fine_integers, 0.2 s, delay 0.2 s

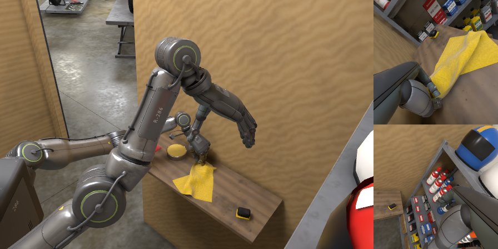R 711 14 630, 0 0 -100, 100 0 0, 114, tips 18 -13 147, 25 124 148, 5 125 149, -15 125 145, -33 123 122. L 781 563 28, 11 11 -99, -68 73 1, 0, tips 18 -45 147, 20 -64 148, 8 -54 74, -12 -51 67, -26 -49 61. Camera 550 -547 1081, 11 80 -59, 99 -10 6
71064,1445,63013,-22211,-22213,52,11420,1774,-1265,14698,2509,12407,14843,469,12464,14913,-1493,12508,14473,-3344,12295,12239,78077,56272,2770,-10924,27866,968,0,1844,-4549,14705,1976,-6403,14818,783,-5378,7439,-1199,-5121,6657,-2599,-4945,6053

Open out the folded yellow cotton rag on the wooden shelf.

71016,1435,63026,-22217,-22214,58,11420,1774,-1263,14699,2510,12406,14843,469,12463,14914,-1494,12507,14473,-3344,12294,12240,75195,55539,3930,-11139,28418,519,0,1844,-5213,14479,2069,-5820,14611,778,-5385,7440,-1256,-5084,6630,-2510,-4854,6106
